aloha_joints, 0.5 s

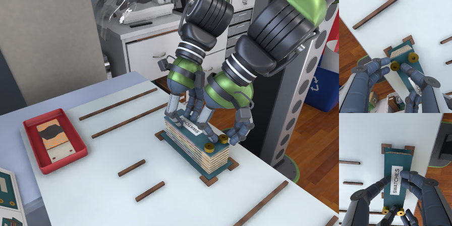R joints -46 15 58 -33 -44 -126, 463 117 95, 0 0 -100, -98 -18 0, 20, tips 0 -19 145, 12 18 147, -12 18 146. L joints 7 -9 86 32 -51 126, 440 220 96, -2 0 -100, 83 -55 -2, 22, tips 0 20 145, 12 -19 147, -12 -19 147. Torso joints 815. Base. Camera 749 465 446, -46 -66 -60, -81 59 -3
[0.118, -0.151, 1.508, 0.555, -0.891, 2.192, 0.17, 0.000, 0.020, 0.145, 0.012, -0.019, 0.147, -0.012, -0.019, 0.147, -0.806, 0.263, 1.012, -0.578, -0.763, -2.196, 0.16, 0.000, -0.019, 0.145, 0.012, 0.018, 0.147, -0.012, 0.018, 0.146, 0.815, 0.000, 0.000, 0.000]

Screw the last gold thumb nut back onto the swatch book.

[0.089, -0.167, 1.522, 0.457, -0.797, 2.396, 0.16, 0.000, 0.017, 0.145, 0.012, -0.017, 0.147, -0.012, -0.016, 0.147, -0.805, 0.262, 1.004, -0.584, -0.754, -2.189, 0.17, 0.000, -0.020, 0.146, 0.012, 0.021, 0.148, -0.012, 0.018, 0.146, 0.815, 0.000, 0.000, 0.000]
